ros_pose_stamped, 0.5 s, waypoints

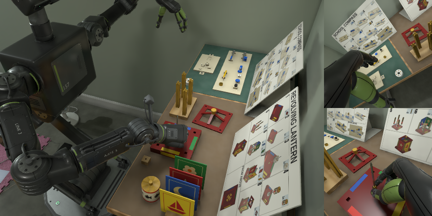R 526 -7 846, -20 62 -76, 95 31 1, 0, tips 15 36 125, 16 58 126, 6 44 68, -10 41 61, -22 40 55. L 351 384 1057, 0 0 -100, -100 0 0, 96, tips 15 12 123, 21 -106 124, 4 -106 125, -13 -107 122, -28 -104 102. Base. Camera 747 -643 1540, -30 70 -65, 92 38 -2
right_pose: {position: {x: 0.5261, y: -0.0073, z: 0.8456}, orientation: {x: -0.550, y: -0.760, z: -0.206, w: 0.278}}
right_gripper: {position: 0.0000}
right_thumb: {thumb_x: 0.0148, thumb_y: 0.0363, thumb_z: 0.1246}
right_index: {index_x: 0.0161, index_y: 0.0578, index_z: 0.1256}
right_middle: {middle_x: 0.0065, middle_y: 0.0436, middle_z: 0.0685}
right_ring: {ring_x: -0.0099, ring_y: 0.0408, ring_z: 0.0608}
right_little: {little_x: -0.0217, little_y: 0.0400, little_z: 0.0552}
left_pose: {position: {x: 0.3505, y: 0.3837, z: 1.0572}, orientation: {x: 0.707, y: -0.707, z: 0.000, w: 0.001}}
left_gripper: {position: 0.0960}
left_thumb: {thumb_x: 0.0150, thumb_y: 0.0120, thumb_z: 0.1231}
left_index: {index_x: 0.0211, index_y: -0.1056, index_z: 0.1242}
left_middle: {middle_x: 0.0040, middle_y: -0.1062, middle_z: 0.1253}
left_ring: {ring_x: -0.0126, ring_y: -0.1069, ring_z: 0.1215}
left_little: {little_x: -0.0281, little_y: -0.1044, little_z: 0.1022}
base: {forward: 0.0000, left: 0.0000, turn_left: 0.000}

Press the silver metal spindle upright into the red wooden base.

right_pose: {position: {x: 0.5259, y: -0.0085, z: 0.8396}, orientation: {x: -0.555, y: -0.765, z: -0.195, w: 0.263}}
right_gripper: {position: 0.0003}
right_thumb: {thumb_x: 0.0154, thumb_y: 0.0422, thumb_z: 0.1230}
right_index: {index_x: 0.0167, index_y: 0.0528, index_z: 0.1244}
right_middle: {middle_x: 0.0064, middle_y: 0.0435, middle_z: 0.0690}
right_ring: {ring_x: -0.0100, ring_y: 0.0409, ring_z: 0.0605}
right_little: {little_x: -0.0214, little_y: 0.0400, little_z: 0.0552}
left_pose: {position: {x: 0.3506, y: 0.3837, z: 1.0572}, orientation: {x: 0.707, y: -0.707, z: 0.000, w: 0.001}}
base: {forward: 0.0001, left: 0.0001, turn_left: 0.000}
